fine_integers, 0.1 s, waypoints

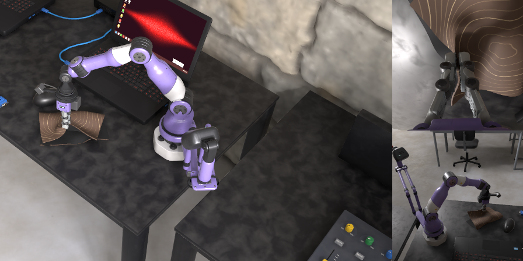R 359 -46 804, 4 5 -100, -38 -92 -7, 3. Camera 287 1290 2234, -18 -66 -73, -98 13 12
35935,-4632,80397,-30217,5967,-402,293

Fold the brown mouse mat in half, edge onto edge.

35306,-4592,80084,-30383,4614,443,0
